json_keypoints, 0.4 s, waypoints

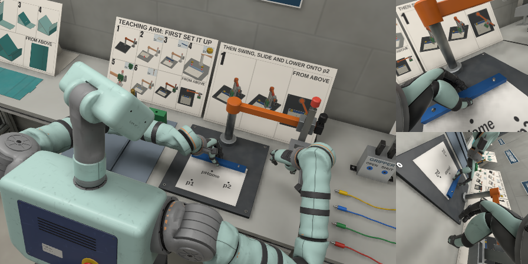R 477 -399 928, 40 -17 -90, 38 92 0, 43, tips 13 11 104, 17 67 106, 4 67 105. L 493 -189 849, 0 -46 -89, -100 -3 2, 17, tips 12 -24 105, 18 -53 106, 4 -54 104. Base. Camera -292 -337 1753, 69 20 -70, 34 -94 6
{"right": {"points": [428.9, -378.2, 1035.8, 465.1, -427.7, 928.0, 489.2, -369.4, 927.8], "thumb": [12.5, 11.4, 104.5], "index": [17.4, 67.1, 105.5], "middle": [3.5, 67.3, 105.3]}, "left": {"points": [492.4, -133.5, 955.8, 474.0, -189.3, 849.6, 511.0, -188.1, 849.0], "thumb": [12.5, -23.9, 104.6], "index": [18.3, -53.1, 105.5], "middle": [4.3, -54.0, 104.3]}, "base": [0.0, 0.0, 0.000]}

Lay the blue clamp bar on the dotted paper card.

{"right": {"points": [428.7, -378.2, 1035.9, 464.9, -427.9, 928.1, 489.1, -369.2, 927.9], "thumb": [12.7, 11.8, 104.5], "index": [17.3, 67.0, 105.5], "middle": [3.6, 67.1, 105.3]}, "left": {"points": [492.4, -133.6, 954.1, 471.4, -189.6, 848.0, 513.0, -188.1, 847.2], "thumb": [12.5, -21.4, 104.8], "index": [18.2, -55.1, 105.5], "middle": [4.4, -57.2, 104.2]}}
